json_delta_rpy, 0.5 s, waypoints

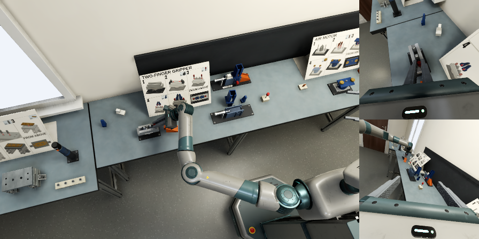R 433 -292 305, 46 86 -23, 87 -40 28, 128. L 663 725 102, 14 68 -72, 98 -20 0, 14. Base. Camera 87 729 1486, 38 -10 -92, -25 -97 0

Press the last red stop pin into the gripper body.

{"right": {"position": {"x": -0.5, "y": -0.7, "z": -0.1}, "rotation": {"roll": 0.1, "pitch": -0.1, "yaw": 0.0}}, "left": {"position": {"x": -1.2, "y": -4.3, "z": 7.5}, "grip": 0.23}, "base": {"forward": 0.0, "left": -0.1, "turn_left": 0.0}}
